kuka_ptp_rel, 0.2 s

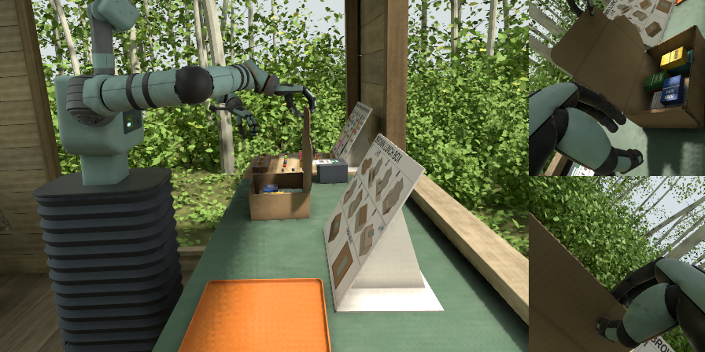R joints 89 42 -70 94 59 -90 105, 625 -64 310, 42 -1 -91, 91 -2 42, 17, tips 13 26 103, 18 54 104, 3 56 105. L joints 52 93 -55 125 98 -34 11, 434 242 212, 15 -15 -98, -69 69 -21, 32, tips 13 -17 105, 17 -62 106, 4 -62 105. Torso joints 312. Base. Camera 505 -1352 434, -1 97 -24, 100 0 -6

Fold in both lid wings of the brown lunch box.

R: GRIP(20.5)
R: SET_thumb({thumb_x -0.5, thumb_y 3.6, thumb_z 0.0})
R: SET_index({index_x 0.9, index_y -2.2, index_z 0.1})
R: SET_middle({middle_x 0.0, middle_y -2.8, middle_z -0.4})
